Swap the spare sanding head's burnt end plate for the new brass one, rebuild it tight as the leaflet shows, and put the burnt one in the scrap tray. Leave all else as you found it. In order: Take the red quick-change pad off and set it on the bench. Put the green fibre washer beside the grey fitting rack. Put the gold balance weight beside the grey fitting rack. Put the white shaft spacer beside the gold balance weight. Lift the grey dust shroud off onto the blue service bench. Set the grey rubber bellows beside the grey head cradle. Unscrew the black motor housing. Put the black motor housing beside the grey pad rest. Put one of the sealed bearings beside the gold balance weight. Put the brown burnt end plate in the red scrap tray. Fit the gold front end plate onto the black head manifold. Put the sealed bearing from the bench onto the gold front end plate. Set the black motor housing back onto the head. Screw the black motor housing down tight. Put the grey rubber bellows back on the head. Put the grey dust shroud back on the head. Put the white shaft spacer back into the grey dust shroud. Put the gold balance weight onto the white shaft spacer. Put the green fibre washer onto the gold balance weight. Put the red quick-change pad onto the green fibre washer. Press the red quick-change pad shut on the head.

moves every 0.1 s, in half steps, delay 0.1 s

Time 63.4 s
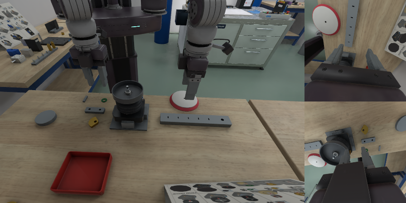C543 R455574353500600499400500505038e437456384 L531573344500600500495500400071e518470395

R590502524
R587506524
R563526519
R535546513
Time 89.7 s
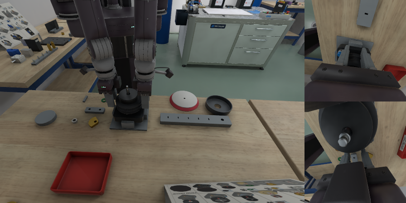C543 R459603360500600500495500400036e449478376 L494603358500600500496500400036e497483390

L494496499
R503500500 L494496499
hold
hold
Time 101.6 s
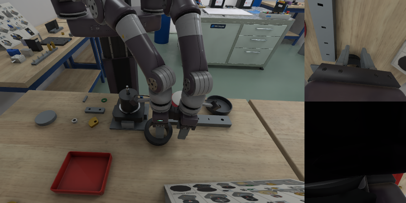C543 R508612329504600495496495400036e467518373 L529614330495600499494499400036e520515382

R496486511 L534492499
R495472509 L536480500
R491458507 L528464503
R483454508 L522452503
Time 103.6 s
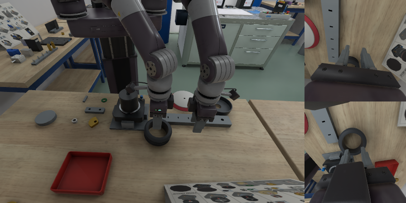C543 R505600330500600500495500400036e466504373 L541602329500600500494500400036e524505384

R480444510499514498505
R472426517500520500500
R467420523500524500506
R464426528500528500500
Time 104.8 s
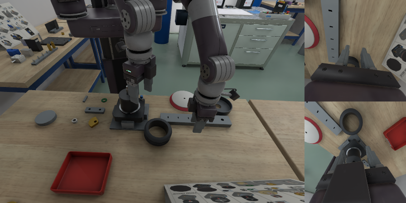C543 R491577342500600499442500419065e457472381 L541603329500600500494500400036e524505384

R473496531501536502504
R474494528500536500500
R474494528500534500505
R472494529500534500500
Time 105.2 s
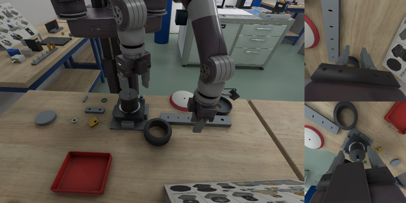C543 R486576348500600499423500437073e454467384 L541603329500600500494500400036e524505384

R474494528500534500504
R475492527502534499500
R477496526503534500504
R480500523501534502500
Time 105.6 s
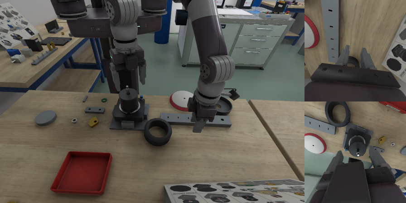C543 R481575354500600499409500459082e451463387 L541602329500600500494500400036e524505384

R482506522501536502500
R483518521500536500500
R486530518500532500500
R491540512500530500500
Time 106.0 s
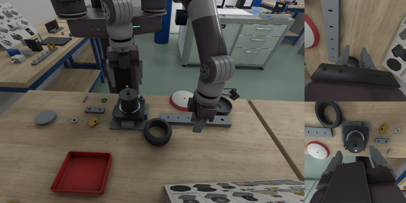C543 R477577358500600500401500484086e451462388 L541602329500600500494500400036e524505384

R496542505500526500505
R498536501500518500500
R498524501499510498500
R498510504
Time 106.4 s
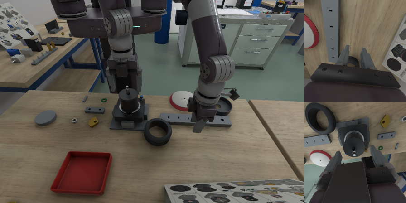C543 R476586359499600500400499503091e453468385 L541603329500600500494500400036e524505384

R498500504500502500500
hold
hold
R498500501499500498503
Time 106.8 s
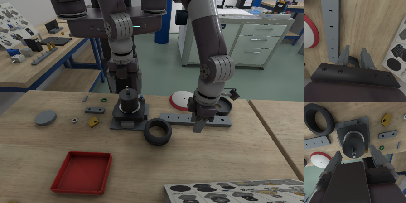C543 R476587359500600500400500505091e453469385 L541602329500600500494500400036e524505384

hold
R498498501500500500494
hold
hold
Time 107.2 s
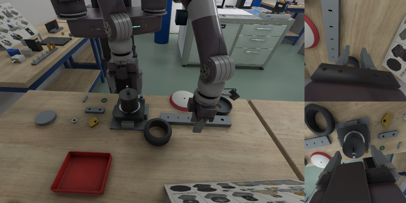C543 R476587359500600500400500505092e453469385 L541603329500600500494500400036e524505384

R498512501500500500497
R501524502
R501530502
R503528500
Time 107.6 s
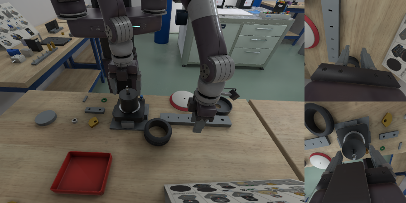C543 R476590359500600500400500505085e454471384 L541602329500600500494500400036e524505384

R502530499
R502528499
R500516500
hold
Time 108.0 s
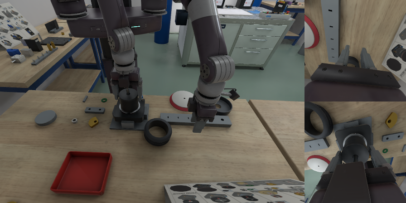C543 R477597359500600500400500505085e456476382 L541603329500600500494500400036e524505384

hold
R497498502500498500460
R498498501500498500460
R498498501500500500460
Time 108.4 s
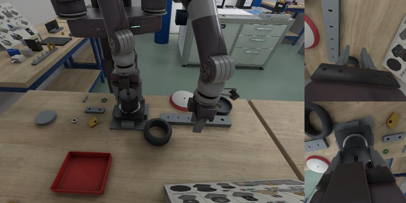C543 R477597359500600500400500505080e457477382 L541602329500600500494500400036e524505384

R498498501500500500490
R498498501500500500490
R498498501500500500490
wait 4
R497496500
hold
R497494500
R497492500
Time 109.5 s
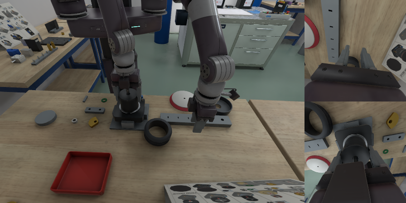C543 R477597359500600500400500504078e456477381 L541603329500600500494500400036e524505384

R497490500
R497488500
R499486498
R499484498
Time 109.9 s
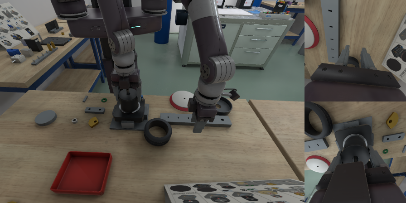C543 R477597359499600501400499504078e456477382 L541603329500600500494500400036e524505384

hold
R500484500
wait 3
R500490500
R500494500
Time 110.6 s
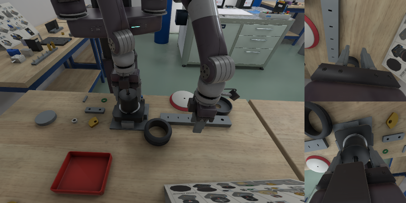C543 R477597359499600501400499504078e456477382 L541603329500600500494500400036e524504384

R500496500
hold
hold
R500496500499496498500
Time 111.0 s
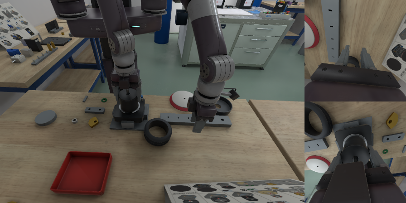C543 R477597359499600501400499504078e456477381 L541602329500600500494500400036e524505384

R500496500499492498500
R500496500499490498500
R500496500499488498500
R500496500499488498500
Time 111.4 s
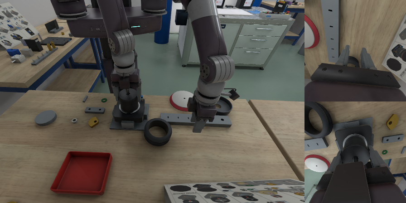C543 R477597359499600501400499501078e456477381 L541602329500600500494500400036e524505384

R500498500499486498500
R500498500499480498500
R500498500499472498500
R500496500499468498500
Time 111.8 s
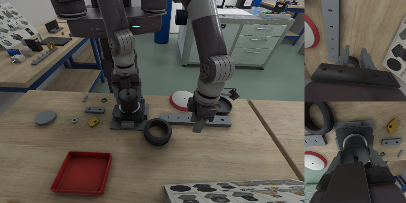C543 R477597359499600501401499490078e456477381 L541602329500600500494500400036e524505384

R500496500499468498500
R500496500499470498500
R500496500499470498500
R500496500499470498500
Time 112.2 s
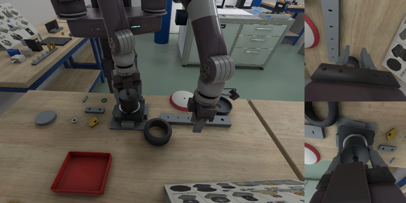C543 R477597359499600501404499472078e456477381 L541602329500600500494500400036e524505384

R500496500499472498500
R500496500499482498500
hold
hold
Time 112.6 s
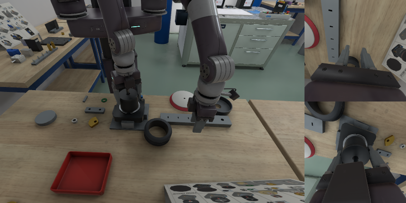C543 R477597359499600500411499455078e457477382 L541602329500600500494500400036e524505384

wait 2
R500496500499476498500
R501496502499452498500
R501494502500442497500
R500494503500442497500
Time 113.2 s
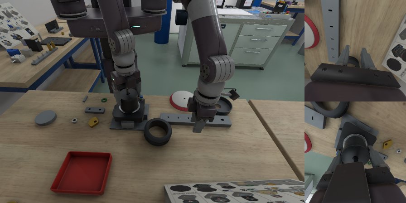C543 R477597359499600500417499445078e457477382 L541602329500600500494500400036e524505384

R500494503500444497500
R500494503500444497500
R500492503502442499500
R500492503502442499500
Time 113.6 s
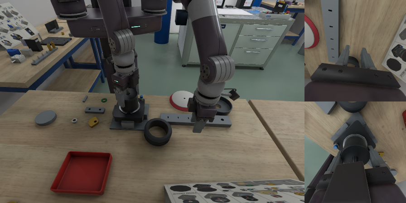C543 R477597359499600500451499413078e456477382 L541603329500600500494500400036e524505384

R500492503502444499500
R501492504502448499500
R501492504502466499500
hold
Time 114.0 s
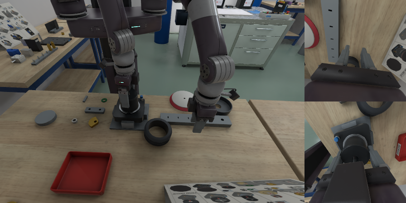C543 R477597359500600499489499401078e456477382 L541603329500600500494500400036e524505384

hold
hold
hold
R500492503502458499500
R500492503502418499500
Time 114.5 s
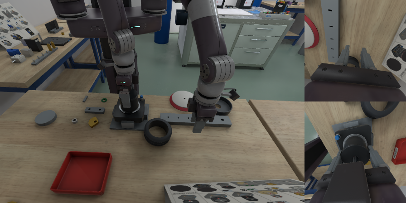C543 R477597359500600499495499400078e456477382 L541603329500600500494500400036e524505384

R500494503502402499500
R500494503500402500500
R500494503501402502500
R500494503501402502500
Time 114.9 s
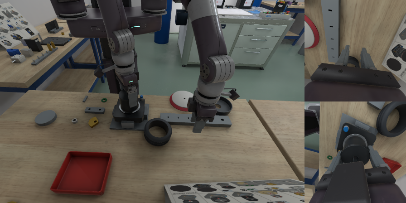C543 R477597359500600499558499418078e456477382 L541602329500600500494500400036e524505384

R500494503500402500500
R500494503500402500500
R500494503501400502500
R500494503500406500500
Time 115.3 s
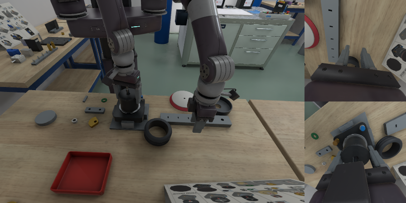C543 R477597359501600500597499477078e456477382 L541603329500600500494500400036e524505384

R498494501500442500500
hold
hold
R498494501498500501500
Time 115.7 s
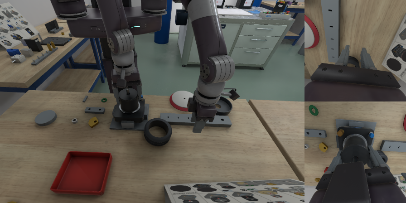C543 R477597359501600500598499521078e456477382 L541602329500600500494500400036e524505384

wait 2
R498496501
R498498501500500500514
R498498501500500500509
hold
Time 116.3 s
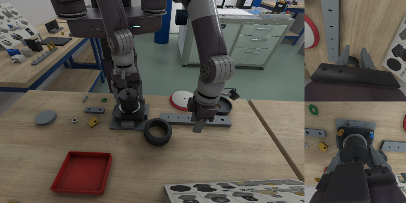C543 R477597358501600500598499522092e456477382 L541602329500600500494500400036e524505384

hold
hold
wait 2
R498498504500546500500
R500498503500590500500
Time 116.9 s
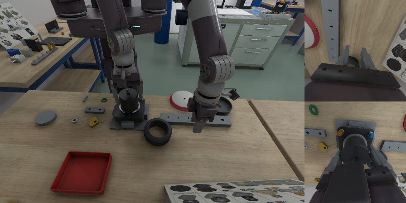C543 R477597358501600500598499522087e456477382 L541603329500600500494500400036e524505384

R498498501500608500500
R498498501501608502500
R497498502501608502500
R498498501500610500500
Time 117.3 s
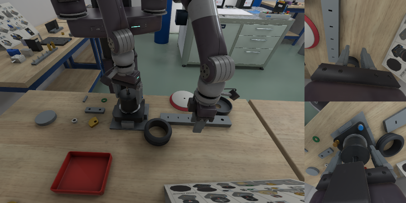C543 R477597359500600500588500452087e456477382 L541603329500600500494500400036e524505384

R498498501500610500500
R498498501500608500500
R498498501500608500500
R498498501500610500500
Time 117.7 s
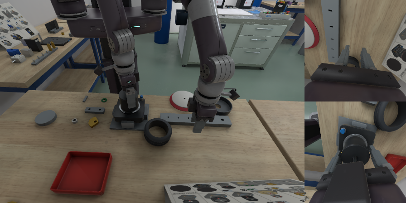C543 R477597358500600500526500403087e456477382 L541603329500600500494500400036e524505384

R498498501500610500500
R500498503500608500500
R498498504500608500500
R497498502500608500500
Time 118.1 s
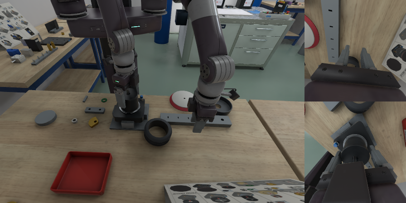C543 R477597358500600500448500415087e456477382 L541603329500600500494500400036e524505384

R497498502500608500500
R498498501500608500500
R500498503500610500500
R500498503500610500500
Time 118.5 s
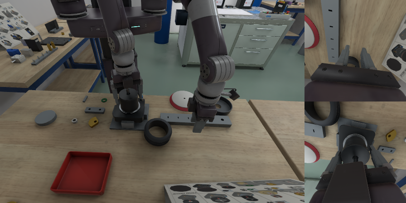C543 R477597359500600500402500478087e456477382 L541603329500600500494500400036e524505384

R497498502500608500500
R497500502500608500500
R498500501500608500500
R498498501499610498500
